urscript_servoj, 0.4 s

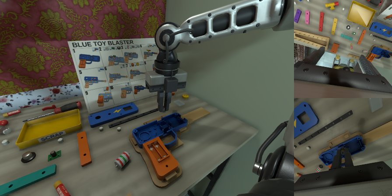R joints -14 131 22 118 -53 75 -124, 353 -287 83, 0 0 -100, -33 -94 0, 11. L joints 140 24 -97 73 -48 115 -123, 385 121 303, 0 0 -100, 0 -100 0, 110. Torso joints 211. Base. Head -35 30. Camera 114 -52 309, 71 -50 -50, -57 -82 0
servoj([-0.2502, 2.2858, 0.3912, 2.0682, -0.9289, 1.3091, -2.1613]) # right
rq_move(230) # right
servoj([2.4433, 0.4190, -1.6866, 1.2825, -0.8405, 2.0090, -2.1551]) # left
rq_move(0) # left
set_torso([0.211])
set_base([0.000, 0.000, 0.0000])
set_head([-0.6126, 0.5251])

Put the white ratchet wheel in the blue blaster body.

servoj([-0.2859, 2.3475, 0.4913, 2.2227, -0.9072, 1.2179, -2.2078]) # right
rq_move(236) # right
servoj([2.4442, 0.4170, -1.6862, 1.2780, -0.8403, 2.0112, -2.1566]) # left
set_torso([0.210])
